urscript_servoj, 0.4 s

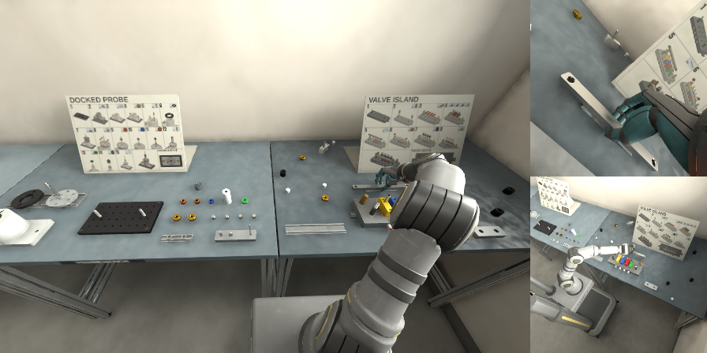R joints 37 31 -7 83 41 44 -67, 507 -297 18, 0 0 -100, 100 0 0, 16, tips 13 26 105, 18 55 105, 4 54 105. Torso joints 425. Base. Camera 22 155 551, 72 -2 -69, -3 -100 0
servoj([0.6526, 0.5419, -0.1158, 1.4571, 0.7240, 0.7653, -1.1744])
rq_move(204)
set_thumb([0.013, 0.026, 0.105])
set_index([0.018, 0.055, 0.105])
set_middle([0.004, 0.054, 0.105])
set_torso([0.425])
set_base([0.000, 0.000, 0.0000])

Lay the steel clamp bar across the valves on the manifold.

rq_move(255)
set_thumb([0.014, 0.045, 0.099])
set_index([0.017, 0.045, 0.103])
set_middle([0.004, 0.046, 0.103])
